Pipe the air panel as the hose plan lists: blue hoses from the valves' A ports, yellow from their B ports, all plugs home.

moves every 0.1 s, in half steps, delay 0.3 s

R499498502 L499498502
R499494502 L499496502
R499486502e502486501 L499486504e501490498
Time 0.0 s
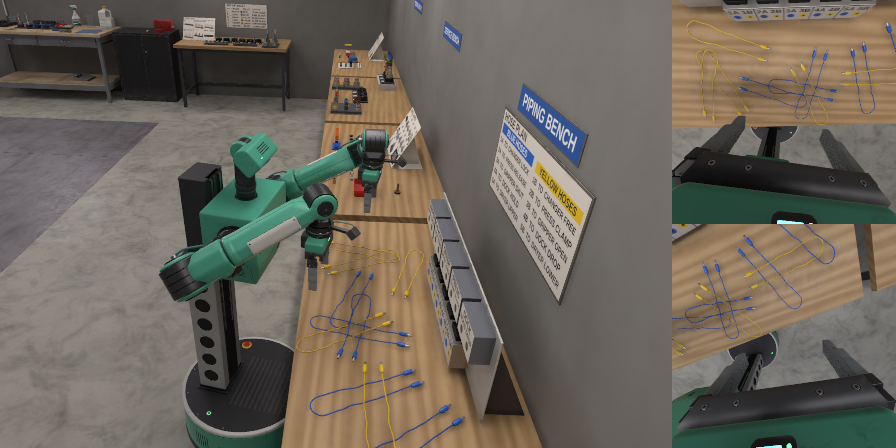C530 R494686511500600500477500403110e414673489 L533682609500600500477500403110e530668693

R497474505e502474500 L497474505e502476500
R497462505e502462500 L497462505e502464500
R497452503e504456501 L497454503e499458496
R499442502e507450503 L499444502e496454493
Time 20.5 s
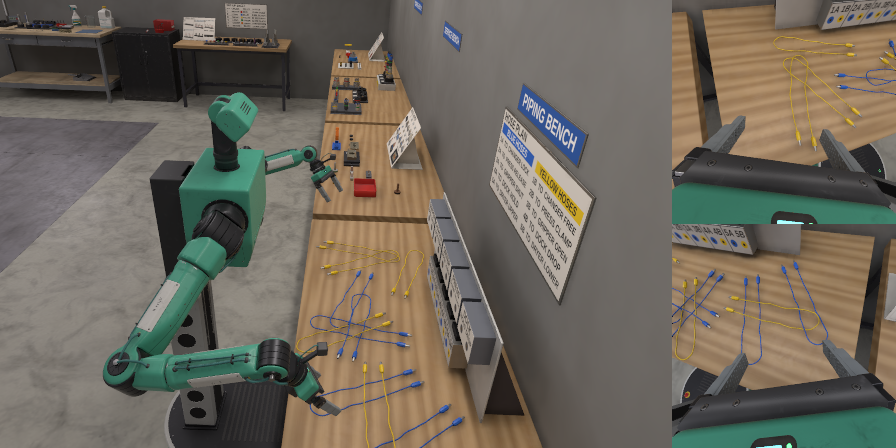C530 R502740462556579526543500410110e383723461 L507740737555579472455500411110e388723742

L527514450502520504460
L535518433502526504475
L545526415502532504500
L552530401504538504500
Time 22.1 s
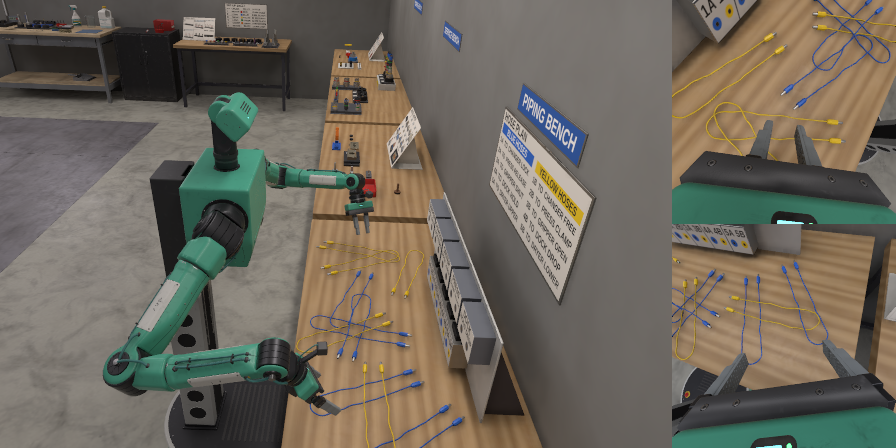C530 R502740462556579526543500410110e383723461 L539758679514586451404499471033e449728745

L554524393506544498500
L554524397506542500500
L550528407506538498500
L545530419506534498500
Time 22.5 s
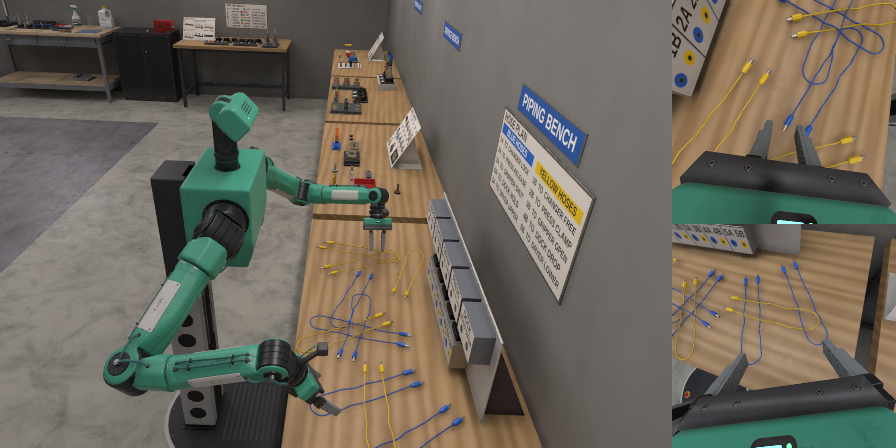C530 R502740462556579526543500410110e383723461 L554765654496589454400500507033e474735726

L535536437504526498500
L527538456502520498500
L518536472502512498500
L512528484502508498500
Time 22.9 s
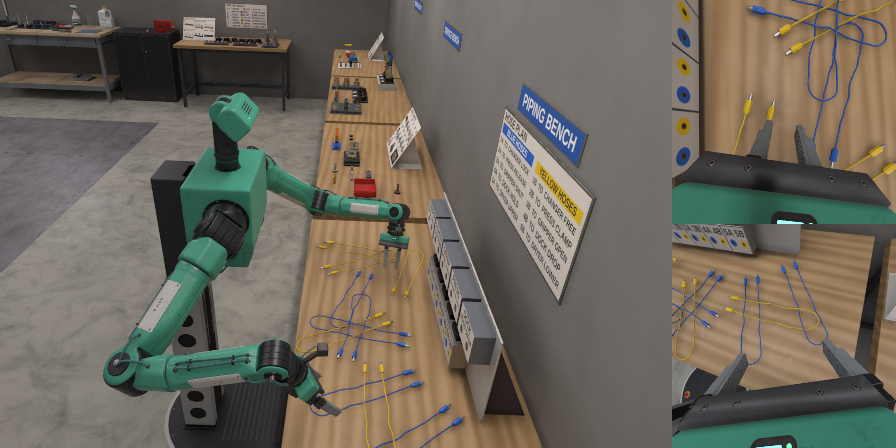C530 R502741461556579526543500410110e383723461 L563771638487590459404499528033e490735708

L504518494
hold
L498500500
hold
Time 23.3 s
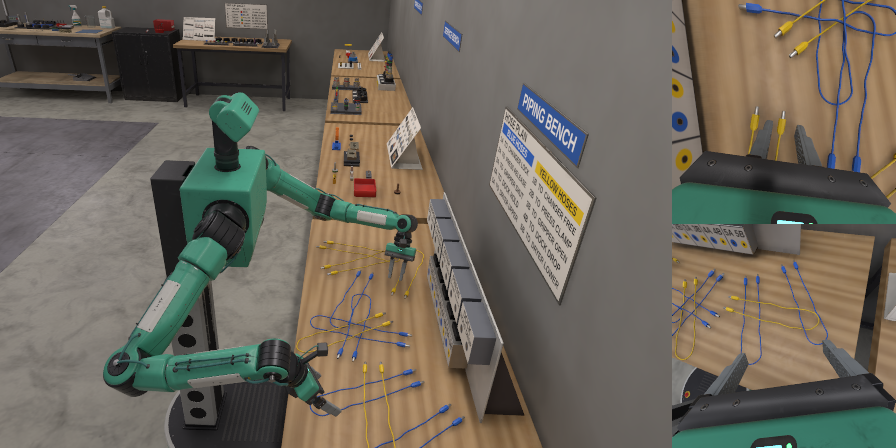C530 R502741461556579526543500410110e383723461 L566777634485591461406499535033e494735702

hold
L498498502
hold
L498498506
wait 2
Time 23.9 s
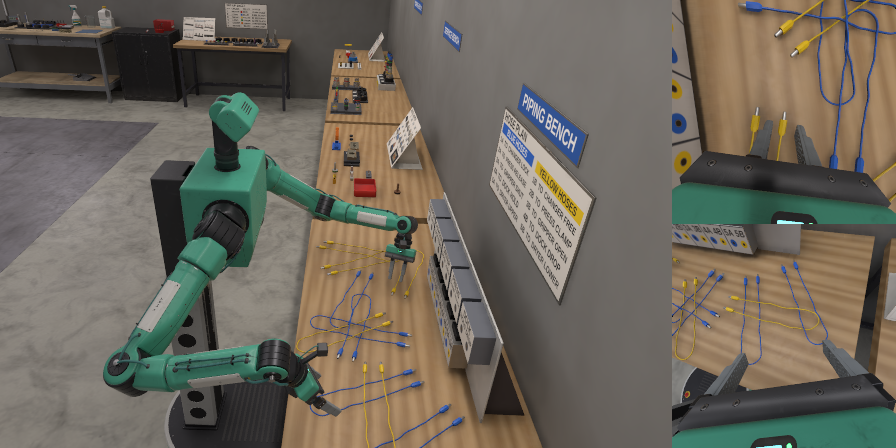C530 R502741461556579526543500410110e383723461 L566777634485591461406500535033e494736702

hold
L498510502
L496524502
L496536502
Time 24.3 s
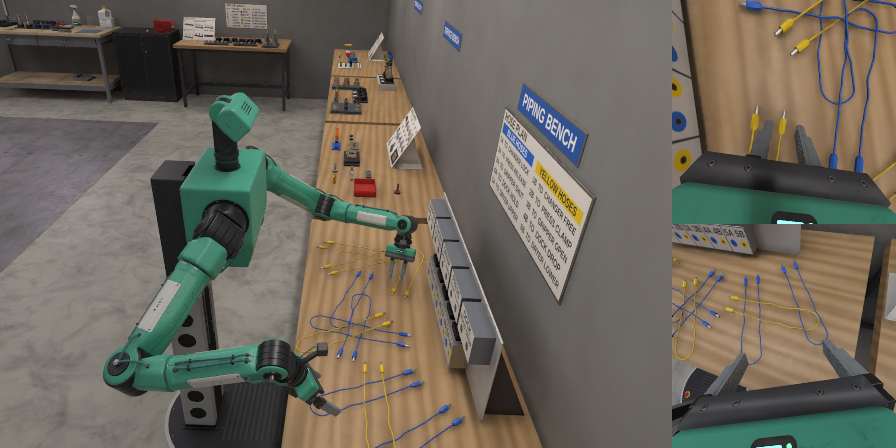C530 R502740461556579526543500410110e383723461 L566777634485591461406500535033e494736702

L498542504
L500542504
L500536502
L498526502
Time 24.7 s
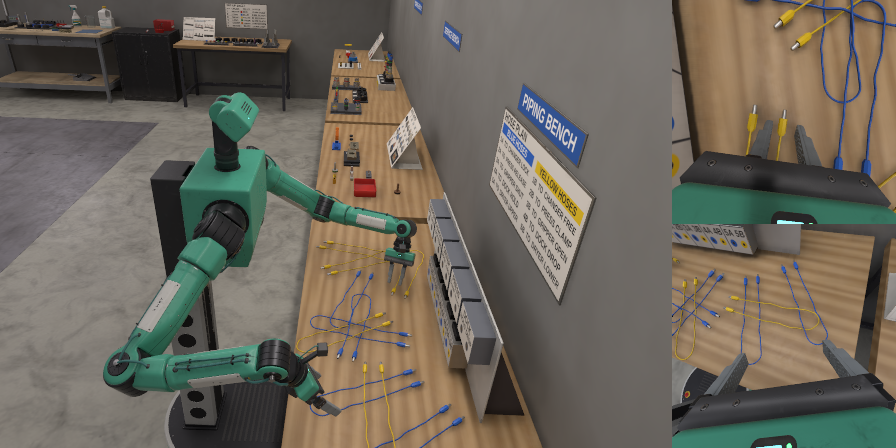C530 R502740461556579526543500410110e383723461 L566784634485591461406499535033e492738701

L498518502
L498510502
hold
hold
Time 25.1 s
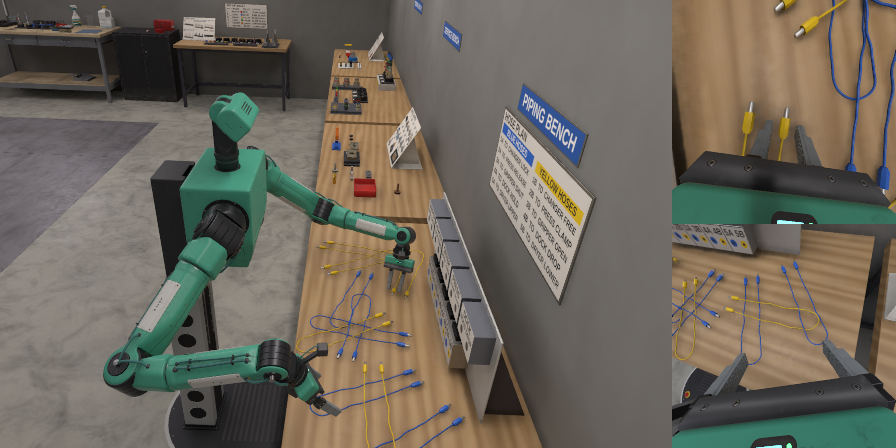C530 R502741461556579526543500410110e383723461 L566791634485591461406500535033e492739700

hold
L498500502498500500467
hold
L498500502500500500500
hold
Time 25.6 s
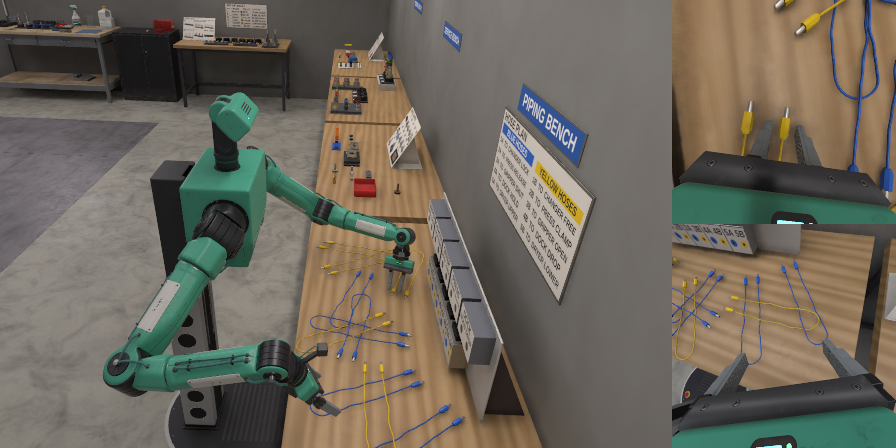C530 R502741461556579526543500410110e383723461 L566791634485591460406500535024e492739700

L498492502
L500476504
L502452510
L502430514500498500500
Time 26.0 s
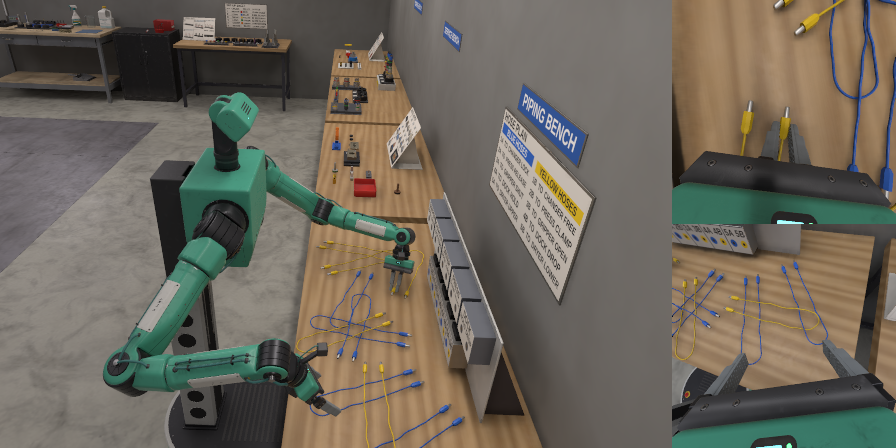C530 R502741461556579526543500410110e383723461 L566790635485591461406500535014e492739700

L504428514500486500500
L506442508500468500500
L506466504498454500500
L506482502498448500500
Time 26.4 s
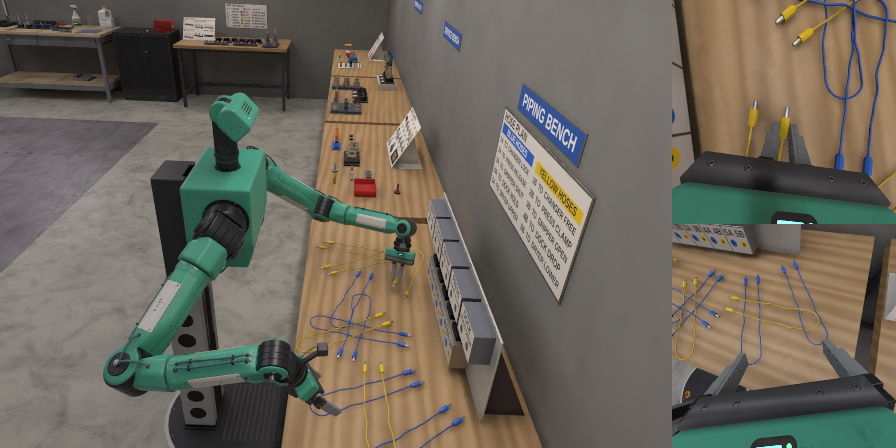C530 R502740461556579526543500410110e383723461 L567779637487591460405500531014e492736703

L504492500500446500500
L506494500500444500500
L506494500500444500500
L504494500500444500500
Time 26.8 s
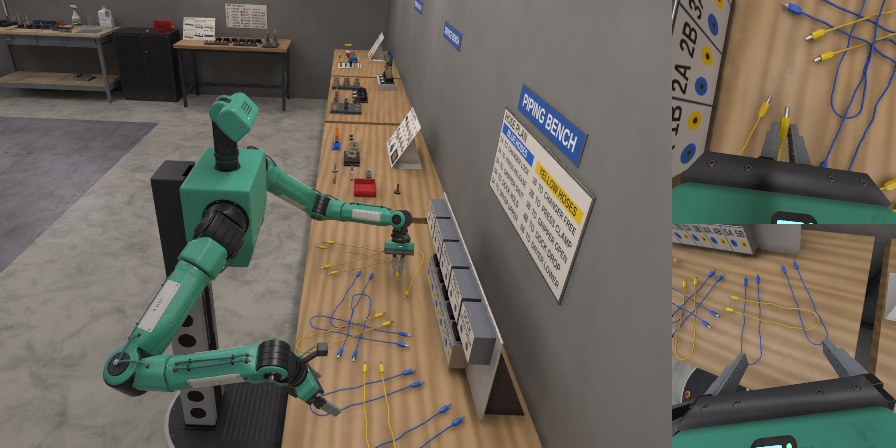C530 R502740462556579526543500410110e383723461 L568774637502591458400500495014e488739707

L504494502500446500500
L504494504500446500500
L504494502500446500500
L504494502500444500500
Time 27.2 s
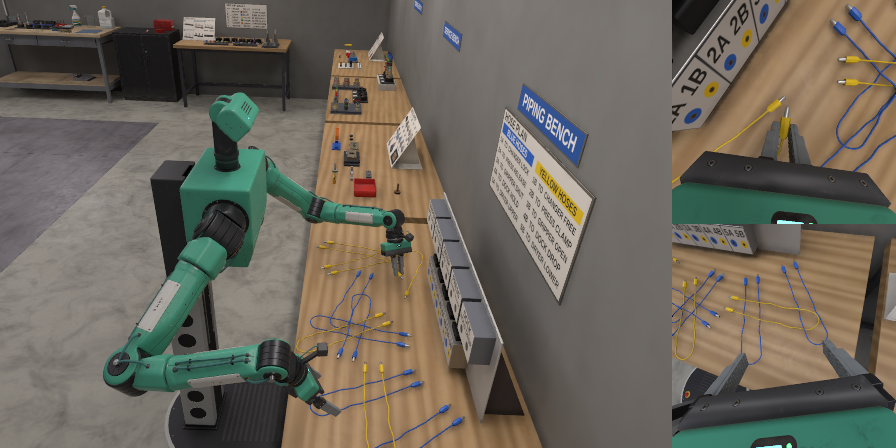C530 R502741461556579526543500410110e383723461 L570773637519591463411500455014e483743707

L504494504500444500500
L504494504500444498500
L502496506500446500500
L500494506500444500500
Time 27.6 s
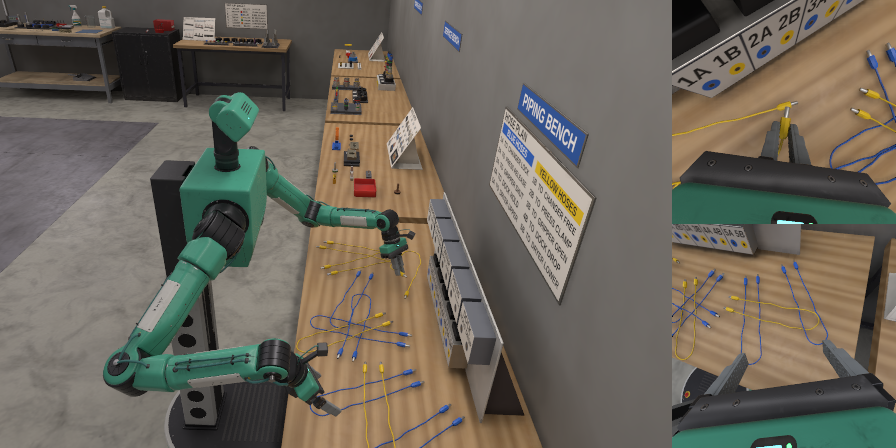C530 R502741461556579526543500410110e383723461 L571772637532591473436500423014e481747704

L502494506500444500500
L502494504500446500500
L518502504500454500500
L546516501500468500500
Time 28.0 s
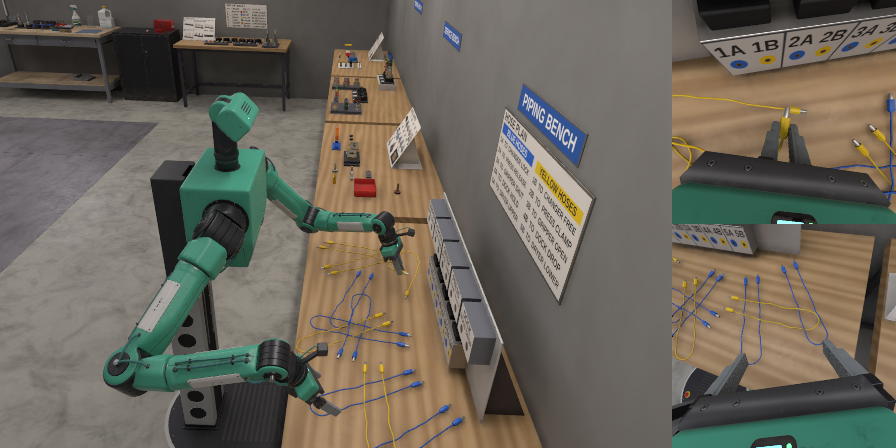C530 R502740461556579526543500410110e383723461 L572771638540591488472500404014e479750698

L564526501500482500500
L564526501
L552520501500498498500
L536512501
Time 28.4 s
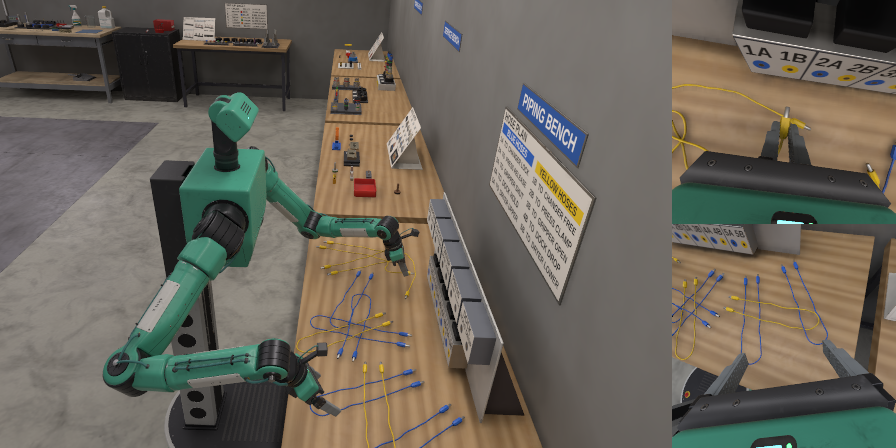C530 R502741461556579526543500410110e383723461 L580774638541591498497500400014e484751690

L520506500
L510502502
L502500502
L498498502500500500500
